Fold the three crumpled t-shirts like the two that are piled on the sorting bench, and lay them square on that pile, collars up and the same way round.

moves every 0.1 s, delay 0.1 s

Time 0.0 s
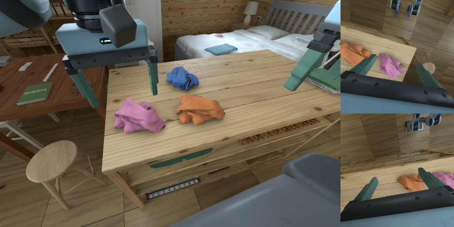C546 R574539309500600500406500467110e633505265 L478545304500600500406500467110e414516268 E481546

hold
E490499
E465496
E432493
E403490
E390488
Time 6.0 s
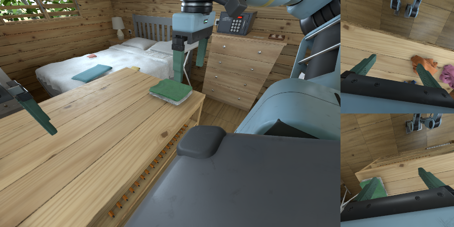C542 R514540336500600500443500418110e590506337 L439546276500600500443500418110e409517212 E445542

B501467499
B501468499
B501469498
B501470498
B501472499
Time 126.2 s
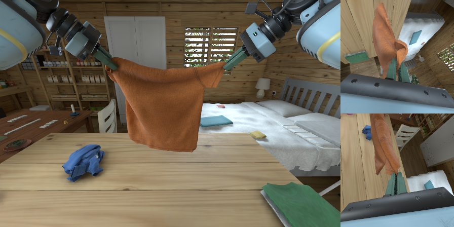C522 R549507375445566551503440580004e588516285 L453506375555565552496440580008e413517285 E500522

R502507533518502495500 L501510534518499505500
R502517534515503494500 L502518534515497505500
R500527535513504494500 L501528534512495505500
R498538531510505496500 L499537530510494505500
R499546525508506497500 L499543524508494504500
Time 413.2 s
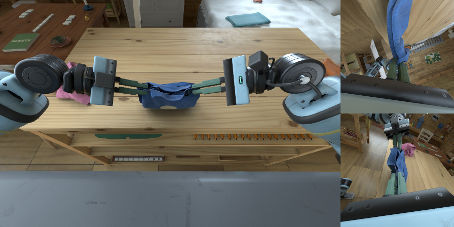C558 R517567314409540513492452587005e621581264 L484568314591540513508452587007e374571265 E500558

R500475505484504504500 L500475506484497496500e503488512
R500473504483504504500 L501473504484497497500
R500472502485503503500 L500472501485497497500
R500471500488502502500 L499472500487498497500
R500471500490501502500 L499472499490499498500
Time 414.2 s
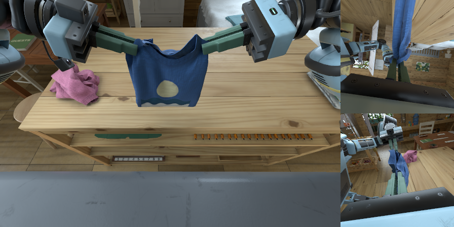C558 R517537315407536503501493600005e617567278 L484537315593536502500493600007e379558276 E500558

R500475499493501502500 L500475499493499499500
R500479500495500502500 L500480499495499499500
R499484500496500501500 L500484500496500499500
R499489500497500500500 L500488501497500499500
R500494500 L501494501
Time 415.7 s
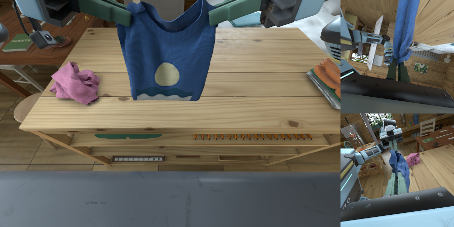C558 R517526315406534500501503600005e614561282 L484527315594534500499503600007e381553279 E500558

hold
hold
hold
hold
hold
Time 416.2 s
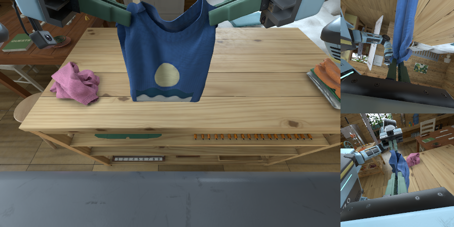C558 R517526315406534500501503600005e615561282 L484527315594534500499503600007e381553279 E500558

hold
hold
B500499500
B501497500
B501495500
B501493500
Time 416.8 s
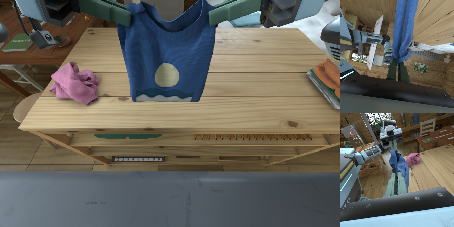C558 R517526315406534500501503600005e615561282 L484527315594534500499503600007e381553280 E500558

L500500500 B501491500
B501489500
B501487500
B501486500
B502484499
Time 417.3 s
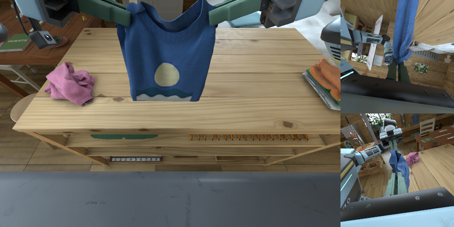C558 R517526315406534500501503600005e614561282 L484527315594534500499503600007e381553279 E500558

B502482499
B502480500
B502478500
B502477500
B502476500
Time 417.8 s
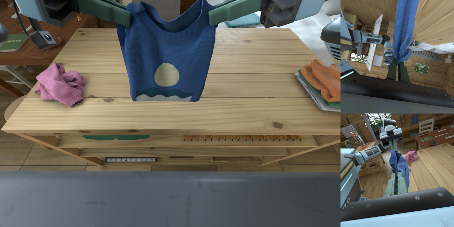C558 R517526315406534500501503600005e615561282 L484527315594534500499503600007e381553279 E500558

B503474500
B503472499
B503471499
B503470499
B503468500
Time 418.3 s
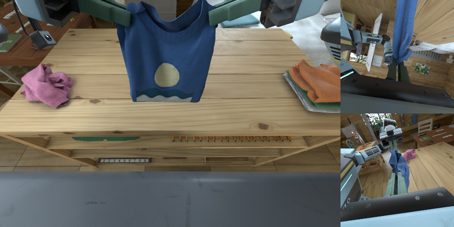C558 R517526315406534500501503600005e615561282 L484527315594534500499503600007e381553279 E500558

B503467500
B503466500
B504465499
B504464499
B504463500
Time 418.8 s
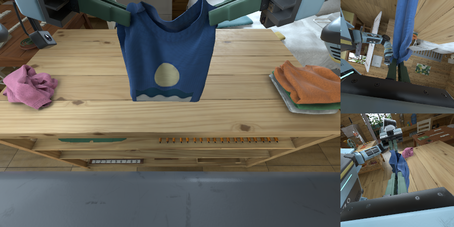C558 R517526315406534500501503600005e615561282 L484527315594534500499503600007e381553279 E500558

B504462500
B504462499
B504461499
B504460500
B504460500
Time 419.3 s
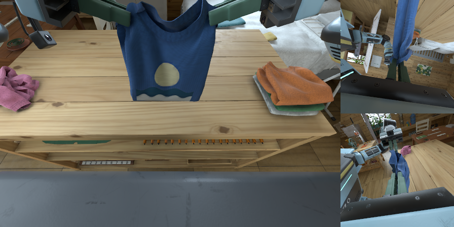C558 R517526315406534500501503600005e615561282 L484527315594534500499503600007e381553279 E500558

B504459499
B504459499
B504458499
B504459500
B504459500
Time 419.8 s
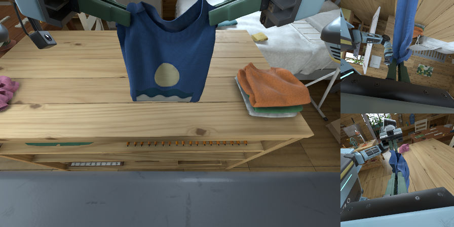C558 R517527315406534500501503600005e614561282 L484527315594534500499503600007e381553279 E500558

B504459499
B504459499
B504459500
B504459500
B504460499
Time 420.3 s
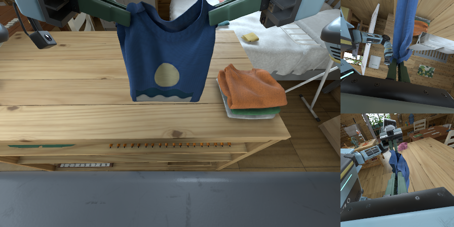C558 R517526315406534500501503600005e614561282 L484527315594534500499503600007e381553279 E500558

B504461499
B504461499
B504462500
B504462500
B504463500
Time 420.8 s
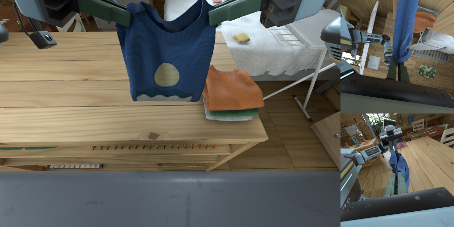C558 R517526315406534500501503600005e614561282 L484527315594534500499503600007e381553279 E500558

B503464499
B503465499
B503466499
B503468500
B503469500
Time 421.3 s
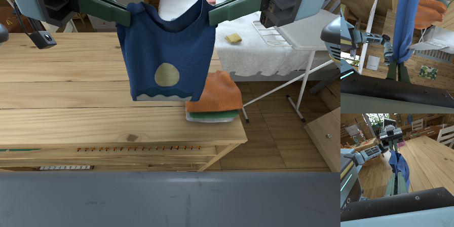C558 R517526315406534500501503600005e614561282 L484527315594534500499503600007e381553279 E500558

B503470500
B503471499
B503472499
B503474500
B503476500
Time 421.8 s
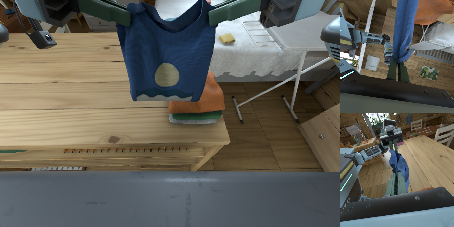C558 R517527315406534500501503600005e614561282 L484527315594534500499503600007e381553279 E500558

B502478500
B502479500
B502481500
B502482499
B502484499
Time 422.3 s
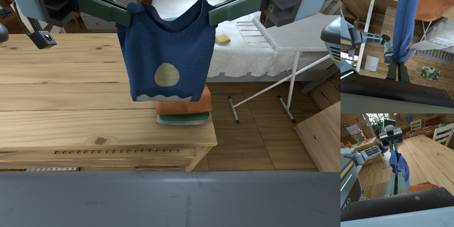C558 R517526315406534500501503600005e614561282 L484527315594534500499503600007e381553279 E500558

B501486500
B501488500
B501489500
B501491500
B501493500
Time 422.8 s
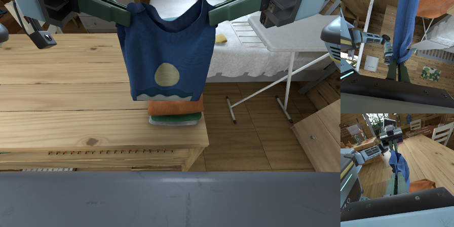C558 R517527315406534500501503600005e614561282 L484527315594534500499503600007e381553279 E500558

B500496500
B500498500
hold
hold
hold
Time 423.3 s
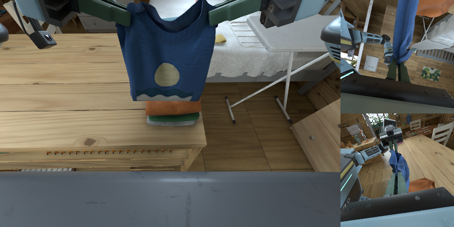C558 R517526315406534500501503600005e615561282 L484527315594534500499503600007e381553279 E500558

hold
hold
E500489
E500466
E500444
E500436
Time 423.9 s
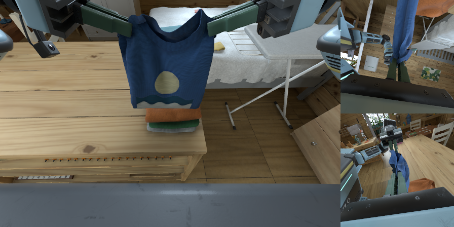C552 R517528313406534500501503600005e614563281 L484529314594534500499503600007e381555278 E500552

E500451
hold
hold
hold
hold
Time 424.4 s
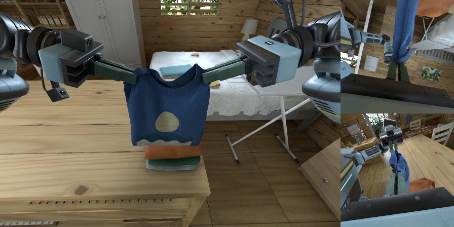C542 R517532312406534500501503600005e614566279 L484532312594534500499503600007e381558276 E500542

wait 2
R502503500 L503503500
R505507501 L507507500
R508511500500499500500 L510511500500499500500
R510515498 L511514499
R509520498499499500500 L510518498499499500500
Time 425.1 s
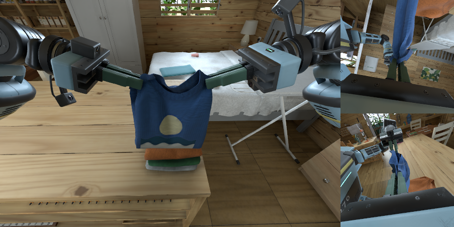C542 R520536311406534499500503600005e617569276 L487536311594534501498503600007e382561276 E500542

R507523498 L509521497499499500500
R505524495498499500500 L506524496499499500500
R504524493497500500500 L502524495497498500500
R502524496493502499500 L500524497493498500500
R500523502490503499500 L500524501490497501500e496506494
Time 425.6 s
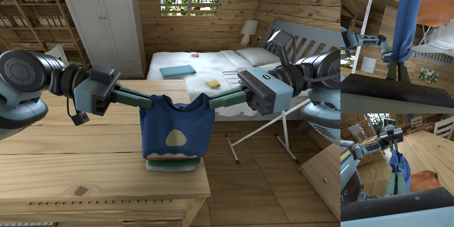C542 R523549309406534498501509600005e621576269 L490549310594534502495509600007e381567274 E500542

R498522509487504499500 L499522508487497501500
R498520515485504498500 L499520515485496501500
R498518518484504498500 L500519518484496501500
R499516520485504499500 L500517520485496501500
R499516519485505499500 L499517520485495501500
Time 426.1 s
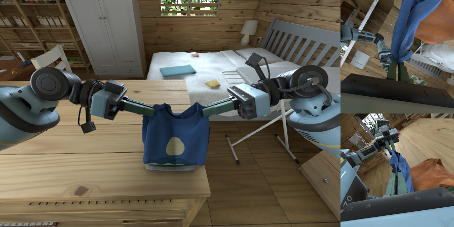C542 R522559317407535495508535594005e618578270 L490559317593536499488534593007e383570274 E500542

R500516519486505498500 L498518519486495501500
R500516519487504498500 L497517519486496501500
R500516521487504498500 L497517520486496501500
R499516522486505498500 L498517521487495501500
R498517521486504498500 L498517521487495501500e507500506
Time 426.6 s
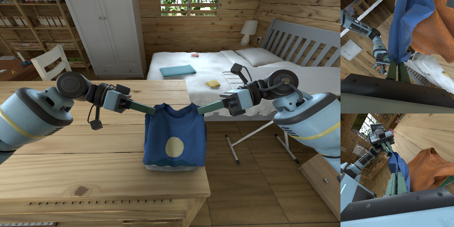C542 R522568328407537493516557580005e614579274 L489569328593537497480557580007e387572277 E500542

R497518521487504498500 L497517520487496501500
R497518521487505498500 L497517519487496501500
R498517520486505498500 L498518520486495502500
R499517519486505498500 L499517520485495502500
R499518519486505498500 L499517520485495502500
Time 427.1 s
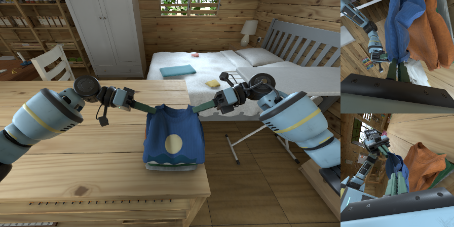C542 R521577339408538490524575562005e607579279 L488578339592538495473575561007e392573281 E500542

R500518519485505497500 L499517518486495502500
R500517518485505497500 L498517518485494502500
R500516517485506497500 L498517518484494502500
R499517516484506497500 L498517516484495502500
R499516515484506497500 L498517515485494502500
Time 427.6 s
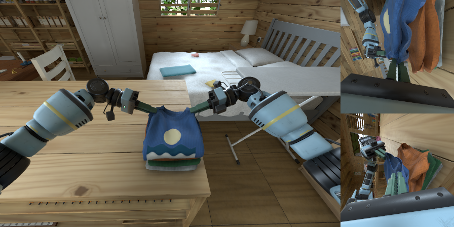C542 R520587348409539488533587535005e599578284 L487587348592539492465587534007e400574285 E500542

R499515512485505497500 L498515513486494502500
R499512510488505497500 L499513510487495502500e510496506
R499510507491504498500 L500509507490497502500
R499507505493503498500 L500506505493497502500
R500504503 L500505502
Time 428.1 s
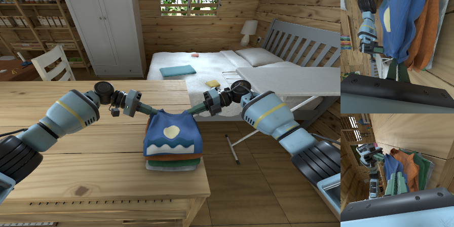C542 R520593353409540487539591514005e594577287 L486594353591541491460591512007e405573288 E500542

hold
hold
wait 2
E500508
E500527
E500547
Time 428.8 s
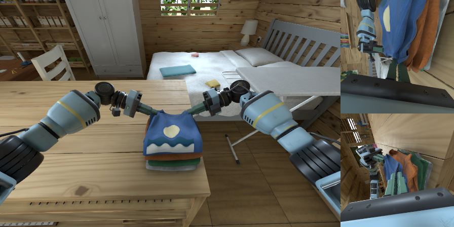C543 R520593354410541487539591513005e594576288 L486594353591541491460591511007e405573288 E500543

E500554
E500540
hold
hold
hold
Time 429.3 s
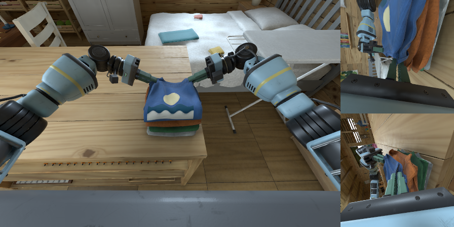C555 R520589356410541487539591513005e594572290 L486590356591541491460591511007e405569290 E500555

hold
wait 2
R500501501499500500500 L500500502499500500500
R500502502 L500500504
R501503504499501500500 L500500505
R501502505499501500500 L500501504499500500500
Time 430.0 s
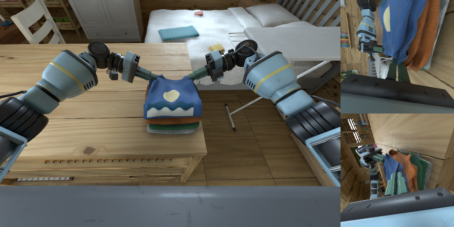C555 R520590357410541487539591512005e593572290 L486590357591541491460591511007e406568291 E500555

R501502504 L500501504
R500502503 L500500503
hold
hold
hold
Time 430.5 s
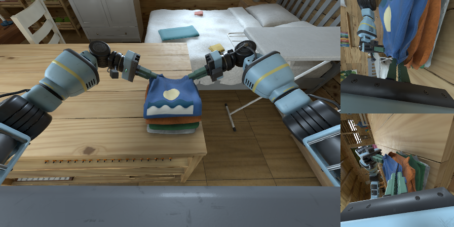C555 R520591358409541487539591511005e591572291 L486590358591541490460591510007e408568292 E500555

hold
R500499500499500500514 L500498501500500500505
R500497501499500500519 L500496501500500500517
R499496501 L501495500
R500496500 L501496500
R500497500
